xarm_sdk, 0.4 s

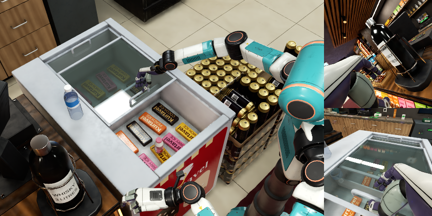R 627 -473 348, 30 47 -83, 70 -70 -14, 32, tips 15 24 122, 21 71 123, 4 71 123, -12 71 120, -28 74 108. L 591 206 528, 57 4 -82, -82 -7 -58, 55, tips 16 -12 122, 24 -82 123, 6 -82 123, -9 -31 78, -18 -32 70. Camera 466 677 1683, 3 -61 -79, -100 -4 -1
right.set_servo_cartesian([627.5, -473.0, 348.5, -170.4, -32.6, 40.1])
right.set_gripper_position(291)
right.move_thumb(15.0, 24.3, 121.8)
right.move_index(21.0, 71.5, 123.0)
right.move_middle(3.6, 71.0, 122.5)
right.move_ring(-12.3, 71.5, 119.7)
right.move_little(-28.1, 73.5, 107.7)
left.set_servo_cartesian([590.9, 205.6, 527.6, -144.9, -0.3, -85.4])
left.set_gripper_position(499)
left.move_thumb(15.5, -12.5, 121.8)
left.move_index(24.3, -81.8, 122.7)
left.move_middle(5.9, -82.4, 122.8)
left.move_ring(-8.6, -31.1, 78.2)
left.move_little(-18.3, -32.4, 70.1)

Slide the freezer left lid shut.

right.set_servo_cartesian([629.3, -470.8, 343.8, -170.3, -32.7, 40.0])
right.set_gripper_position(293)
right.move_thumb(15.1, 24.1, 121.9)
right.move_index(20.9, 71.1, 122.2)
right.move_middle(3.6, 71.5, 122.2)
right.move_ring(-12.4, 71.4, 119.7)
right.move_little(-28.0, 73.4, 107.7)
left.set_servo_cartesian([591.2, 205.4, 527.4, -144.9, -0.3, -85.4])
left.set_gripper_position(501)
left.move_thumb(15.5, -12.2, 121.8)
left.move_index(24.3, -81.1, 122.7)
left.move_ring(-9.2, -31.4, 77.6)
left.move_little(-18.0, -32.6, 70.8)
